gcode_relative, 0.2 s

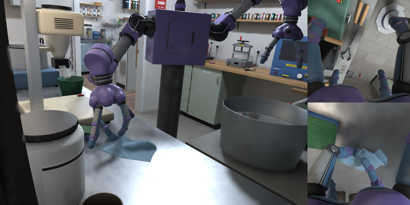R 621 -441 41, 16 20 -97, 58 77 25, 27, tips 0 -23 179, 146 0 158, 0 23 179, -139 0 164. L 444 405 299, 0 0 -100, 0 -100 0, 195, tips 0 110 179, 110 0 179, 0 -110 179, -110 0 179. Camera 1398 -534 414, -91 27 -31, 27 96 7

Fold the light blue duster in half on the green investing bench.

T1 G91 G1 X-0.2 Y2.5 Z20.5 A-1.9 B-0.8 C-2.6 S29.7
T1 M100 (ring) -3.1 0.0 -2.2
